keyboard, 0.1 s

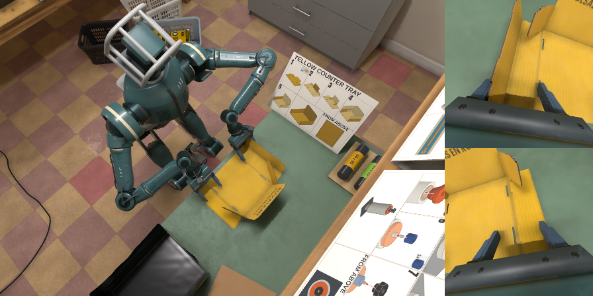R -96 1214 365, 50 75 -42, -68 5 -73, 82. L 76 1219 556, 44 76 -48, -67 -7 -74, 81. Base. Camera 2038, -4 90 43, 100 4 0

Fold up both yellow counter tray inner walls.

R> d1 r1 w1 x1 L> a1 r1 s2 x1
